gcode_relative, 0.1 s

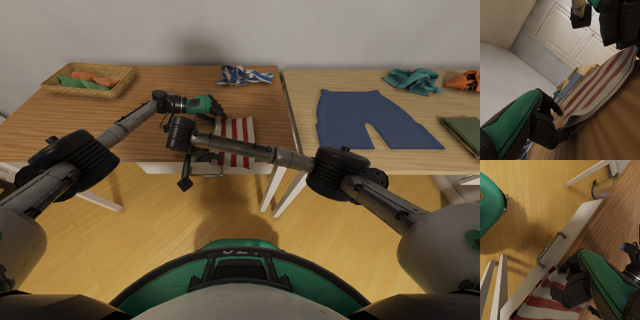R 414 85 846, 33 -61 -72, 24 79 -56, 14, tips 15 26 124, 15 68 125, 7 43 73, -10 41 63, -21 39 59. L 602 78 849, 20 -61 -76, 14 79 -60, 14, tips 15 -26 124, 15 -68 125, 6 -43 72, -10 -40 63, -21 -39 59. Base. Head 0 52. Camera 117 0 1306, 53 0 -85, 0 -100 0

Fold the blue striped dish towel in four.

T1 G91 G1 X0.0 Y0.0 Z0.0 A0.0 B0.0 C0.0 S14.1
T1 M100 (ring) 0.0 -1.1 0.6
T2 G91 G1 X0.0 Y0.0 Z0.0 A0.0 B0.0 C0.0 S13.0
